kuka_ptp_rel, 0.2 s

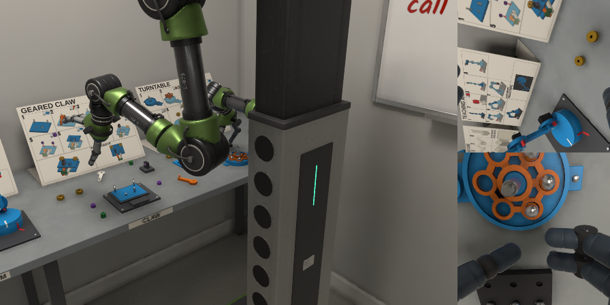R joints -6 -1 96 -40 -97 -90, 459 -249 63, 0 0 -100, -4 100 0, 20, tips 0 -19 130, 12 17 131, -12 18 131. L joints 19 -16 133 1 -100 -4, 464 341 232, 80 21 -56, -54 -14 -83, 126, tips 0 75 145, 12 -74 147, -12 -74 147. Torso joints 686. Base. Camera -733 751 692, 70 -59 -39, -65 -76 -1

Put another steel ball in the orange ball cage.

R: PTP_REL {A1 0.28, A2 1.75, A3 -1.73, A4 0.35, A5 3.87, A6 -4.64}
R: GRIP(21.7)
L: PTP_REL {A1 0.01, A2 -0.04, A3 0.05, A4 0.01, A5 0.01, A6 -0.01}
